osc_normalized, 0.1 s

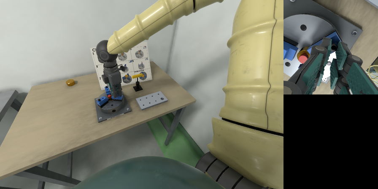R 576 -49 126, -1 0 -100, -97 -26 1, 11. Base. Head -21 44. Camera 126 -30 523, 67 -26 -69, -36 -93 0

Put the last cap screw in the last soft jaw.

[0.023, -0.001, 0.000, -0.001, -0.005, -0.360, 1.00, 0.000, 0.000, 0.000, 0.000, 0.000]
